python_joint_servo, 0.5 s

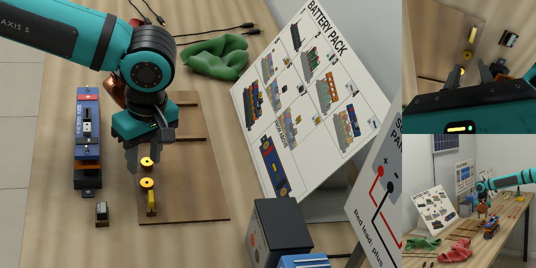R joints 8 5 101 0 74 -130, 698 -84 71, 0 0 -100, -84 -54 0, 40. Camera 648 -741 719, 17 74 -65, 99 -13 11
arm.servo_j([0.131, 0.093, 1.762, 0.002, 1.283, -2.269])
arm.gripper.move(0.040)

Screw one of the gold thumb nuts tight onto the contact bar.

arm.servo_j([0.139, 0.118, 1.779, 0.002, 1.232, -2.322])
